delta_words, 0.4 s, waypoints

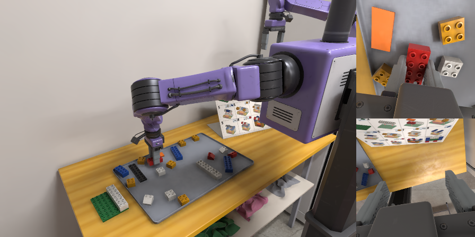R 470 166 1190, 0 100 0, 88 0 47, 94. L -115 600 843, 0 100 0, 49 1 -87, 31. Base. Camera 640, -1 43 90, 100 2 0

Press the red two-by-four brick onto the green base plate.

R right 0 tipaway 0 L left 46 up 26 near 66 ccw 26 close 30 B500500500
